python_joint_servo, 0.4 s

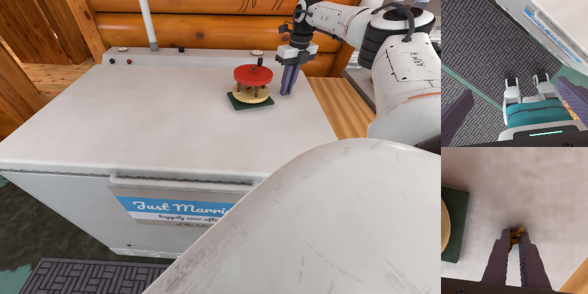R joints 109 70 -120 40 -76 87 -8, 413 -702 13, 0 0 -100, -41 -91 0, 15. L joints 153 8 -110 58 -32 115 -128, 366 66 411, 0 0 -100, 0 -100 0, 128. Torso joints 401. Base. Head -45 47. Camera 126 -56 398, 48 -48 -73, -71 -71 0
right.servo_j([1.899, 1.221, -2.102, 0.698, -1.330, 1.514, -0.133])
right.gripper.move(0.015)
left.servo_j([2.668, 0.145, -1.924, 1.019, -0.551, 2.014, -2.228])
left.gripper.move(0.128)
torso.move(0.401)
base.move(0.000, 0.000, 0.000)
head.move(-0.785, 0.818)

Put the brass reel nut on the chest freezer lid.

right.servo_j([1.897, 1.223, -2.103, 0.702, -1.329, 1.510, -0.131])
right.gripper.move(0.046)
left.servo_j([2.667, 0.143, -1.924, 1.015, -0.551, 2.016, -2.229])
head.move(-0.782, 0.818)
